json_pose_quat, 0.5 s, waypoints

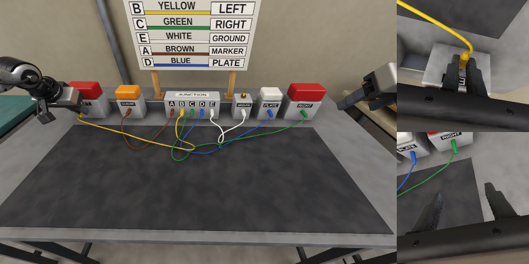R 449 -384 172, 50 -1 -86, -2 -100 0, 66. L 592 413 53, 50 -1 -86, 2 100 0, 12. Base. Head 0 43. Camera 123 0 387, 73 0 -68, 0 -100 0
{"right": {"position": [0.449, -0.384, 0.172], "rotation": [0.004, 0.965, -0.012, 0.261], "gripper": 0.066}, "left": {"position": [0.592, 0.413, 0.053], "rotation": [0.260, 0.009, 0.966, -0.003], "gripper": 0.012}, "base": [0.000, 0.000, 0.000], "head": [0.001, 0.749]}

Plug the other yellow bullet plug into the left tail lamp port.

{"left": {"position": [0.598, 0.413, 0.053], "rotation": [0.257, 0.009, 0.966, -0.002], "gripper": 0.000}}
